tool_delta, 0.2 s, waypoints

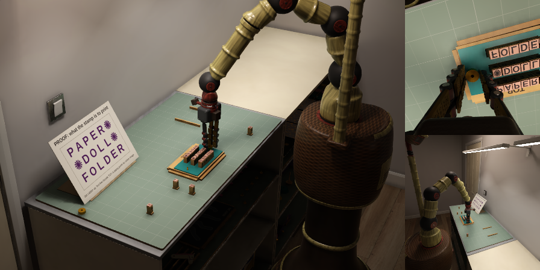R 28 1261 2055, 0 100 1, -67 1 -75, 29. Base. Camera 2228, 0 51 86, 100 0 0

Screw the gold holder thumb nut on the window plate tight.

R501501500500500501488 B500500500
